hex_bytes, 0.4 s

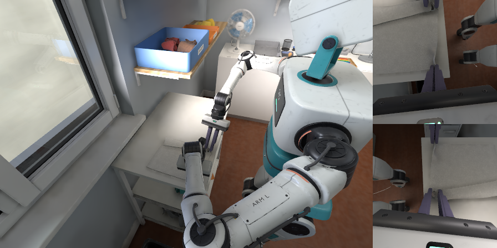R 99 727 634, -22 90 -38, -86 0 51, 19. L 25 729 455, 6 98 20, 96 0 -29, 3. Base. Camera 1545, -2 66 75, 100 2 0

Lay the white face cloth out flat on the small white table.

800800800800800800F24800800800800800800FFF800800800
